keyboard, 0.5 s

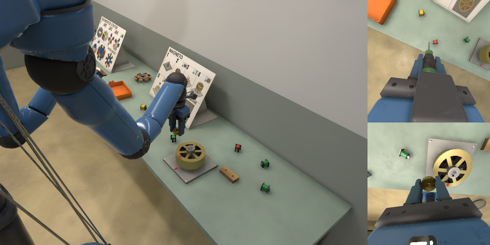R -23 696 903, 0 100 -1, 79 0 -62, 34. L -332 595 1028, 33 85 40, 77 0 -64, 30. Base. Camera 836, 0 59 81, 100 -1 0

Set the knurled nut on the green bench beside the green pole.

R> a52 f70 w34 q7 x9 L> x30
